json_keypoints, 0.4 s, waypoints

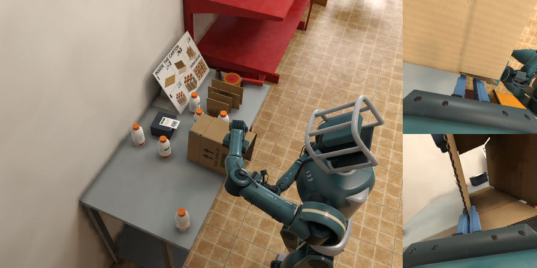R 435 -92 907, 99 -16 -3, -16 -97 -16, 3. L 450 -101 1040, 0 2 -100, -100 6 0, 17. Base. Camera 194 862 2432, 25 -57 -78, -92 -39 -1
{"right": {"points": [316.4, -72.8, 911.0, 436.7, -80.4, 909.3, 433.1, -102.6, 905.7]}, "left": {"points": [450.7, -103.0, 1159.9, 432.2, -100.2, 1040.0, 468.7, -102.3, 1039.9]}, "base": [0.0, 0.0, 0.000]}

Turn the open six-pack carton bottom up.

{"right": {"points": [316.0, -78.4, 911.7, 436.2, -86.0, 909.8, 433.2, -104.9, 903.8]}, "left": {"points": [449.6, -128.6, 1152.5, 431.4, -126.9, 1032.5, 467.9, -129.0, 1032.5]}, "base": [0.2, 0.0, 0.000]}
